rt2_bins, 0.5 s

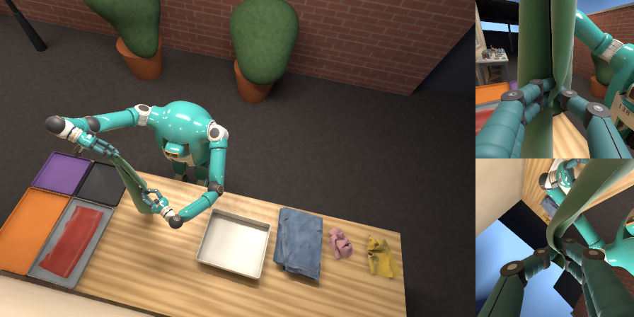R 434 -99 1487, 1 82 -57, -66 -42 -62, 0, tips 0 -4 145, 12 1 147, -12 3 147. L 465 -21 1188, -47 -88 -3, -88 47 0, 0, tips 0 6 146, 12 -5 147, -12 -6 147. Base. Camera 854 498 2483, -48 -7 -87, -24 97 5

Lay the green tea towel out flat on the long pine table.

0 130 127 128 128 134 123 255 128 128 128 128 128 128 128 128 128 127 136 133 132 126 133 255 128 128 128 128 128 128 128 128 128 128 128 128
